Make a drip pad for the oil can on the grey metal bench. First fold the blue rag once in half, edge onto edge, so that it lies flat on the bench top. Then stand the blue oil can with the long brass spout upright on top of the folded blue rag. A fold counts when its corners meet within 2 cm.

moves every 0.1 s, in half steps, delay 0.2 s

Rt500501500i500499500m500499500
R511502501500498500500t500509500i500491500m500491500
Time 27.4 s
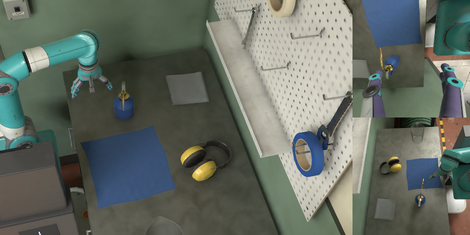C557 R451841498500600500403500474106t500437622i510562623m490562623e392794470

R530504503500494500500t500512500i500488500m500488500
R555508506500488500500t500511500i500489500m500489500
R574512508499484502500t500509499i500490499m500490499
R586512510499482502500t500507499i500489499m500489499
R591512510500482500500t500506500i500489500m500489500
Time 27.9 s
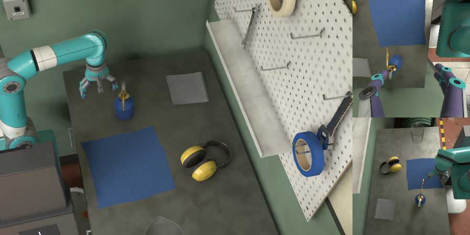C557 R460843499499600500406499467085t500450623i510549624m490549624e401795474

R591516510501482498500t500506500i500488500m500488500
R589518509499480497500t500507500i500488500m500488500
R582522508498480499500t500507500i500488500m500488500
R575528509500482500500t500508500i500488500m500488500
R567534508500484500500t500508500i500495500m500495500
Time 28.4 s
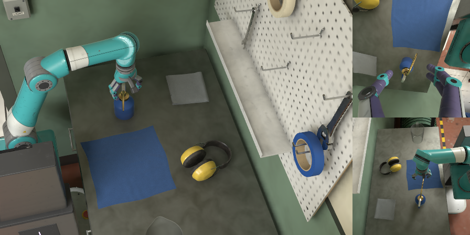C557 R483847502499600499413498451058t500459622i510532623m490532623e422802481

R559540506501484498500t500508500i500495500m500495500
R549546508501486498500t500510500i500496500m500496500
R541552506500486500500t500503500i500497500m500497500
R532558507500486500500t500512498i500489498m500489498
R526564506500488500500t500505500i500499500m500499500
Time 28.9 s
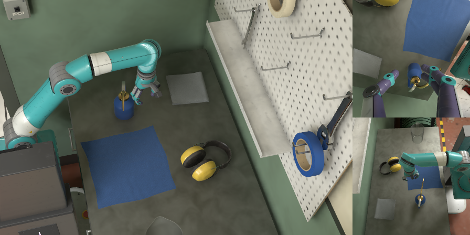C557 R496856504498600499419498441039t500470622i510524623m490524623e434810484

R517572506499490497500t500511497i500493498m500493498
R509578504499490497500t500500501i500504501m500504501
R500582504500490500500
R496586505500490500500
R492590503500490500500
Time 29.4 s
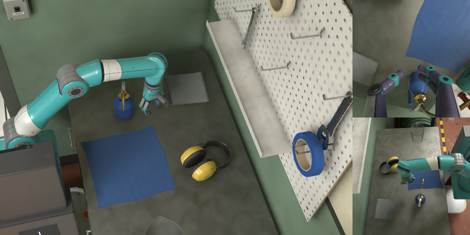C557 R501877505498600498426497432028t500478622i510521623m490521623e440814486

R490590502500490500500
R492578503
R494560504501494498500
R495538502
hold
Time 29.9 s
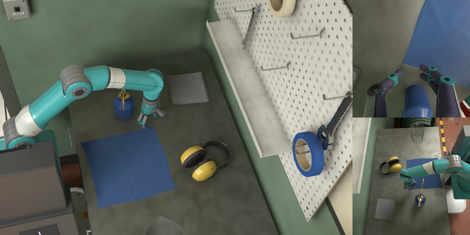C557 R499898506498600498431497427032t500476623i510523623m490523623e442817487

hold
hold
R500502500
R498514499
R495528497
R495534497
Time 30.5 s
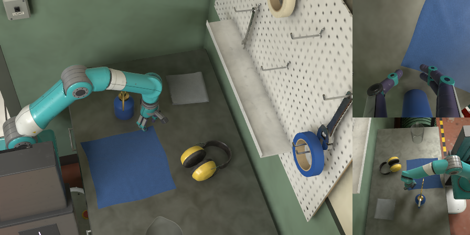C557 R498900506498600498432498427032t500476623i510523623m490523623e442818487

R496534498
R498530499
R498522499
R499512502
hold
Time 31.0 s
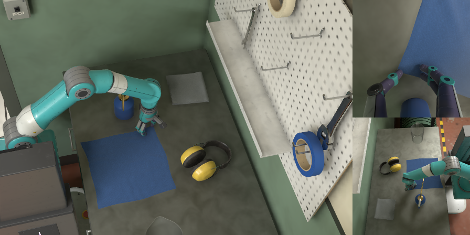C557 R498908506498600498432498427031t500477622i510523623m490523623e444819488

hold
R498506499
R498504499
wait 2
R498504499t500505500i500495500m500495500
R495504497498500504500
R494504495i500494500m500495500
R495504496t500504500i500494500m500495500
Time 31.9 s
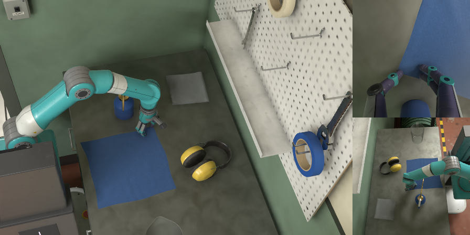C557 R497908505498600498432498427026t500479622i510520623m490520623e444819488

R495504496497500501500t500504501i500494500m500495500
R495504496496500503500i500494500m500495500
R494504495t500504501i500494500m500495500
R494506495t500505500i500494500m500495500
R494506495t500505500i500494500m500495500
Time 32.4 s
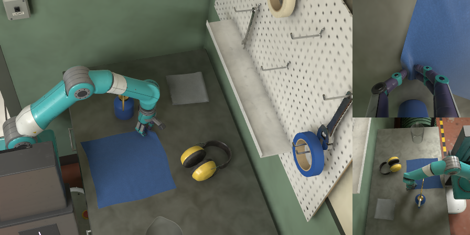C557 R496908504497600497432496427013t500486622i510512623m490513623e443819487

R495506496t500504501i500494500m500495500
R495504496t500503501i500494500m500495500
R495504496t500504501i500494500m500495500
R497506496t500504501i500494500m500495500
Rt500505500i500494499m500494500
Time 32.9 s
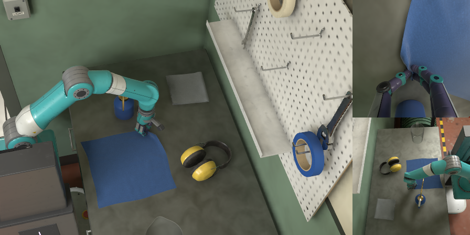C557 R495908503497600497432496427000t500493622i510504624m490507623e443818487

Rt500500499m500494499
Rt500503498i500496498m500497498
Rt500509496i500491496m500493496
R499506497t500516493i500487494m500489494
R493498488507500508500t500519491i500485492m500486493
R485488475516500512500
R480478462524498516500
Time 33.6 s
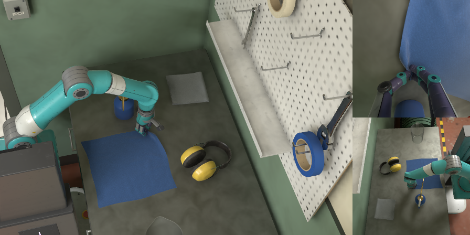C557 R495908503497600497432496427000t500493622i510503624m490504623e443818486

R475472455525494516500
R471474449522488515500
R470478446518480509500
R469484443513474502500
R474486443506468496500
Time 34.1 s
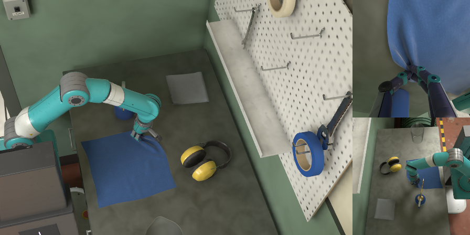C557 R489902492484598515437501423000t500494622i510503624m490504623e441814475

R482490445501466494500
R489492448497464492500
R496492452494464488500
R499492455493464486500
R501492456493464486500
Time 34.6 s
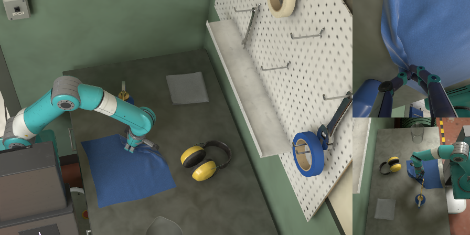C557 R484899478484598514462507408000t500494622i510503624m490504623e436809470

R504492455493464486500
R507492457495464487500
R511492459494462488500
R517492464495462491500
R523490465495462491500
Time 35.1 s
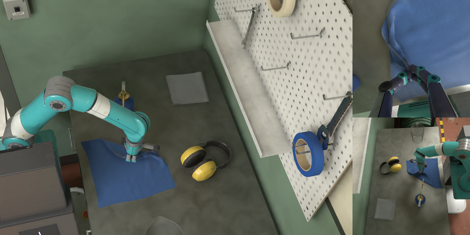C557 R485897466493600506493505400000t500494622i510503624m490504623e432807467

R525490466496462494500
R526490468496462494500
R524492474495468496500
R519492478495474496500
R510496487499484497500
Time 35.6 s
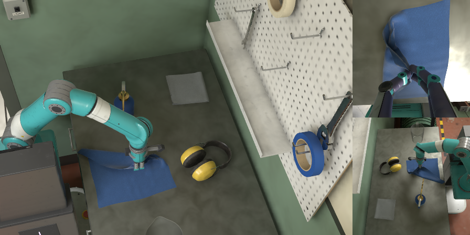C557 R491895458498600502524502403000t500494622i510503624m490504623e434808465

hold
hold
R500500500
hold
hold
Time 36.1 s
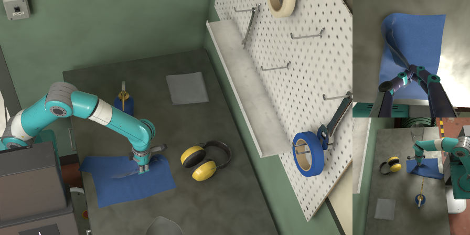C557 R493894455500600500536500407000t500494622i510503624m490504623e435809464

R509498495500490500500
R520494492500478500500
R530492488500470500500
R534492485498464499500
R536492484498460499500
R539492488500460500500
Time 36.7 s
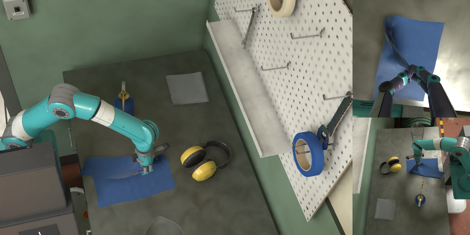C557 R498893454500600500550500414000t500495622i510503624m490504623e438812462

R540492490500460500500
R539494497500462500500
R536494499501466498500
R528496502501472498500
R515498501500484500500
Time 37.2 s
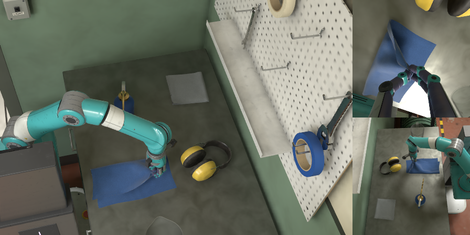C557 R508891451500600500577500436000t500495622i510503624m490504623e445818461

R506500501500494500500
R502500501
hold
hold
R504510495500494500500
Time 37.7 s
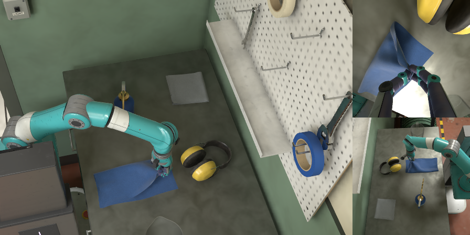C557 R511891452500600500583500444000t500495622i510503624m490504623e447820461

R510522489500488500500
R512536484500482500500
R515544483500478500500
R514550485500480500500
R512550484499482497500
R509544486499486497500
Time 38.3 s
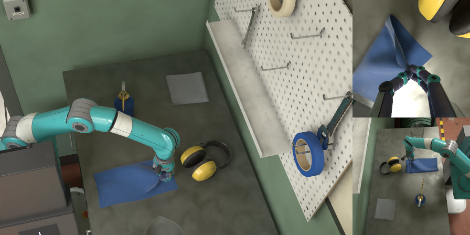C557 R513897449500600500589500454000t500495622i510503624m490504623e450824460

R506534492500490500500
R504518497
hold
R500500500
hold
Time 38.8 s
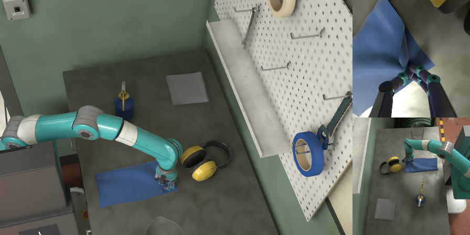C557 R515907446500600500593500464000t500495622i510503624m490504623e454830458

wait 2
R500498500
Rt500512493i500490494m500491495
R500496500t500500497i500501497m500501498
Rt500491500i500511499m500510500
Rt500488500i500513499m500512500
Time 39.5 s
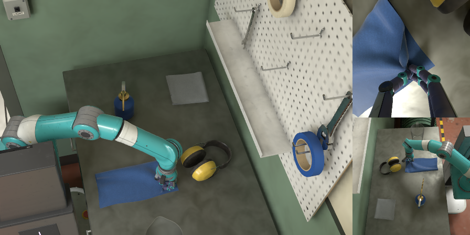C557 R515907446500600500593500464000t500495622i510503623m490504623e454830458

R500496500t500488502i500513501m500512501
R497486501t500494501i500507501m500506501
R495476502i500502500m500502500
R490470506t500501500
R487468509499500497500
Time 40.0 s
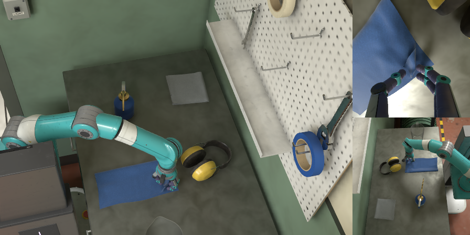C557 R515905446500600500593500464019t500483623i510516623m490516623e453829458

R483478512498500495500
R482490514496500494500
R489498510
R496500505
hold
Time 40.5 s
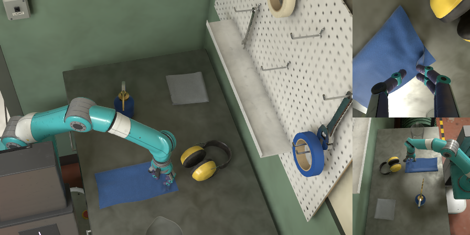C557 R511899449504600498593496464018t500484622i510516623m490516623e448822460

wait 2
R492506503498496495500
R483512507498494490500
R477516511497492488500
R477520511496492489500
R483522507497492492500
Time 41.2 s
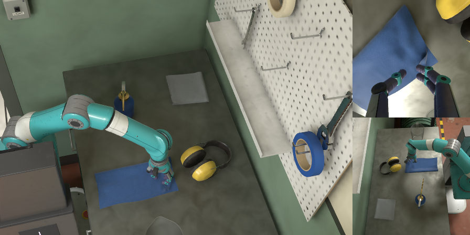C557 R509901450508600497594492467018t500484622i510516623m490516623e444817461

R489524504498496495500
R495522502
R499520502
hold
R500504500
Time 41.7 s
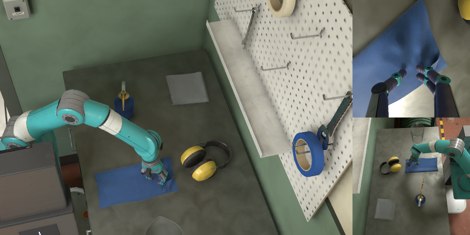C557 R506906451514599496595486471018t500484622i510516623m490516623e443816462

R500504500t500499500
Rt500498500
Rt500493500i500504500m500504500
R504504500501498503500t500483500i500513500m500512500
R507502499500500504500t500471499i500521500m500520500
R508502497502500505500t500462498i500525500m500524500
R506504496502500505500t500465497
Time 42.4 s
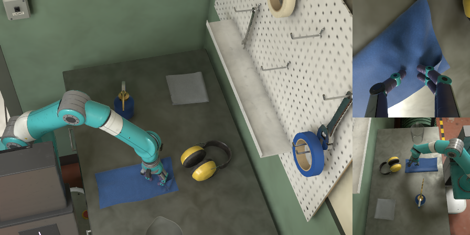C557 R506907451513599496595486471023t500481621i510519623m490519623e444817462

R506506496t500473496i500511500m500511500
R507504499501500503500
R507502499501500503500t500495499
R508500497501500503500t500502501
R506500496501500503500t500512504
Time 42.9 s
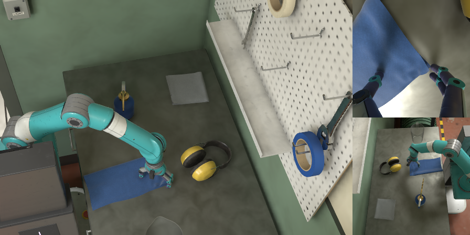C557 R508908451509600498595491471091t500438618i510543623m490543623e447820461

R505500498t500515504
R507500499499500502500t500515504
R508502497499500502500t500513502
R508502497t500508502i500496500m500496500
R508504497500500500500t500512501i500490500m500491500
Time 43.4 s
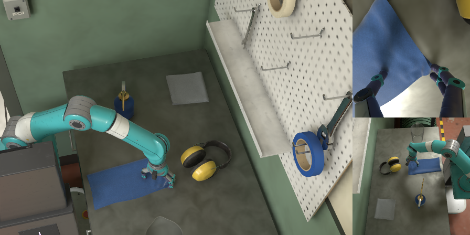C557 R510907450506600498596494471078t500450622i510544623m490543623e448822461

R508504497500500500500t500517500i500485499m500486499
R508504497t500513500i500489500m500490500
R508504497500500500500
R508504497t500502500i500497500m500497500
R508502497500500500500t500504500i500495500m500495500
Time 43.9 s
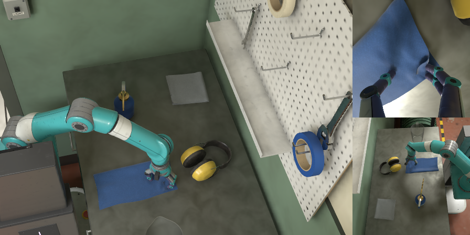C557 R511907450505600498596495471051t500466622i510531623m490531623e450824460

R508502497500500500500t500503500i500496500
R505504498501500503500
R503506499502500505500t500502500i500498500m500497500
R500506500502500505500i500498500
hold
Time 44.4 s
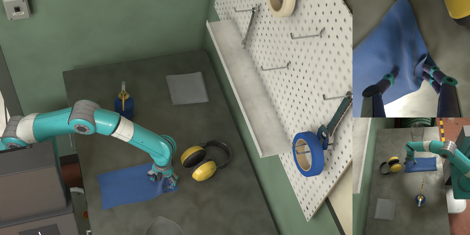C557 R513908449503600499596497471044t500468622i510526623m490527623e452826460

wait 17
R502506501
hold
R500504500
R500492500
R500478500
R500462500
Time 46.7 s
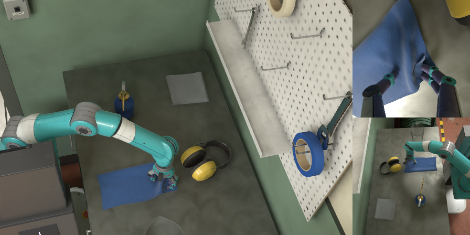C557 R513908449501600500596499471041t500469622i510525623m490525623e452827459

R500456500t500495500i500510500m500510500
R500470500t500486500i500518500m500518500
Rt500486500i500518500m500518500
hold
hold
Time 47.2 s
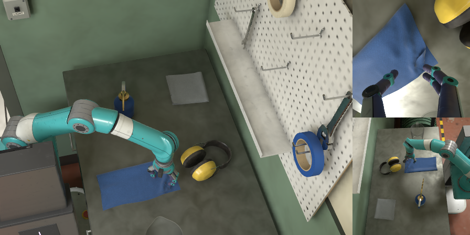C557 R513900449501600500596499471052t500465622i510532623m490532624e450824460

hold
R500488500
R500478500
R500482500
R500494500
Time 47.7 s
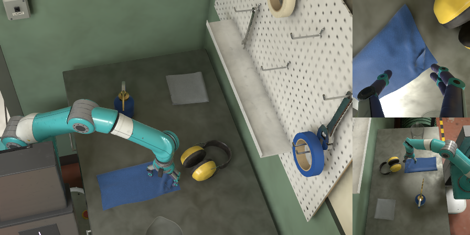C557 R513899449501600500596499471074t500456622i510544623m490544623e450824460

hold
hold
R502500501497500492500t500510500i500491500m500492500
R503502499494500484500t500513500i500488500m500488500
R503502499491500476500i500488500m500488500
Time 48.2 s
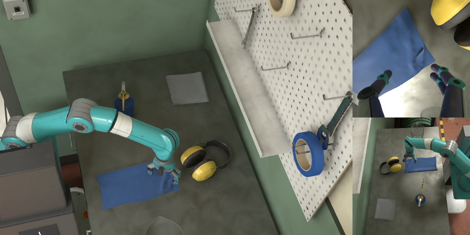C557 R513897449503600499596497471071t500457622i510542623m490543623e449823460

R503502499490500471500i500489500m500488500
R504500500490500469500t500503500i500495500m500495500
R504502500491500467500t500503500i500495500m500495500
R504504500490498469500t500502500i500499500m500499500
R504508500490498469500t500505499i500496499m500496499
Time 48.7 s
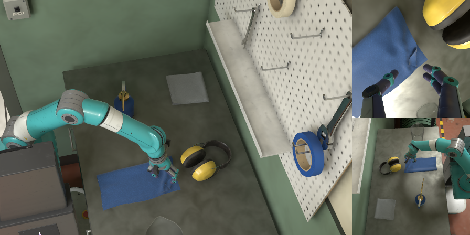C557 R515898449527596492592471472046t500469622i510529623m490529623e441814462

R507516499491500473500t500503500i500499500m500499500
R507524499493500481500t500505499i500496499m500496499
R507526499495500487500t500501500i500500501m500500501
R504522500498500490500m500501500
R500514500m500501500
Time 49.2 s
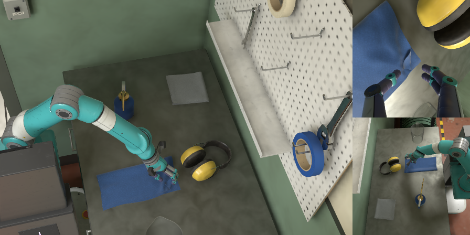C557 R517902448546588486584452475037t500474622i510525623m490525623e439812463

hold
Rt500499500
hold
R503500499
R508502497
R512504493
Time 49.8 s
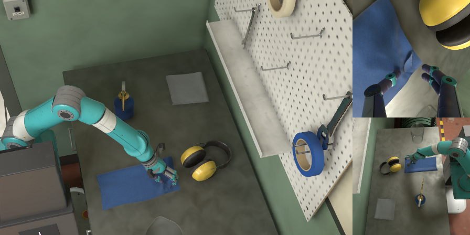C557 R517904448548587486583450475039t500473622i510527624m490526623e439812463

R517502493
R519500493501500503500
R520500494
R519500493
R512500497
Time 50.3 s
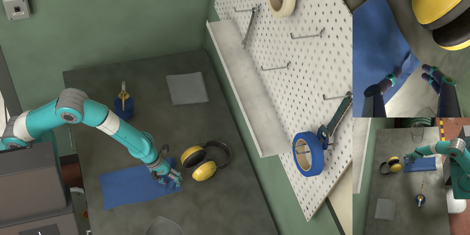C557 R521904447547587486584451475040t500472622i510527624m490526623e442815462

hold
R500500500
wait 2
R500498500
hold
R505496498
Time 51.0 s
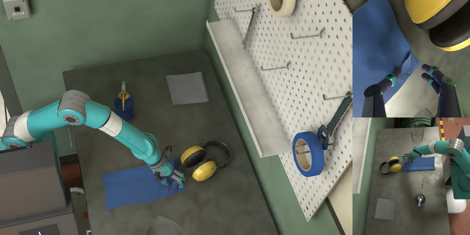C557 R523904446547587486584451475040t500472622i510527624m490526623e443816462

R508498497
R511498496
R512496494
R512494494
R511494496
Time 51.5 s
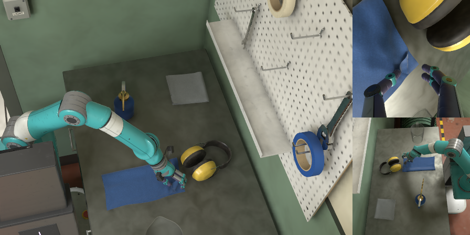C557 R525903445547587486584451475040t500472622i510527624m490526623e444817462

R513494495
R513498495
R508500497
hold
hold
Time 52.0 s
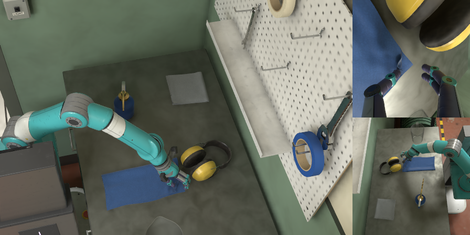C557 R527903444547587486584451475040t500472622i510527624m490526623e446819461

R504502500
R508504497
R511504496
R511502496
R512502497
R513502495
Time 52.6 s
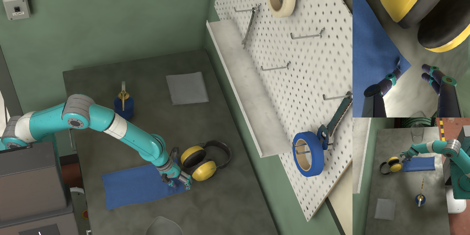C557 R529903444547587486584451475040t500472622i510527624m490526623e447820461

R513500495
R513500495
hold
hold
hold
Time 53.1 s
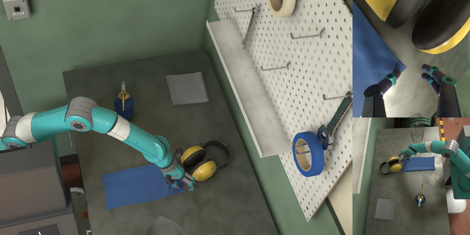C557 R532903443547587486584451475040t500472622i510527624m490526623e449823460

R504500500500506500500
R507500499500512500500
R509502500500516500500
R507502499500514500500
R505500498500510500500
